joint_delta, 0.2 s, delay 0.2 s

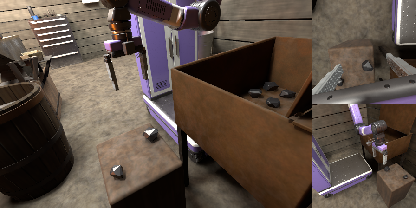R joints 89 20 -1 93 1 -111 -97, 326 -502 195, 1 -4 -100, -16 99 -4, 110. Torso joints 314. Camera 852 -635 406, -79 32 -51, 45 88 -13

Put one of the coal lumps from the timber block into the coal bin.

R570528333449571563462500
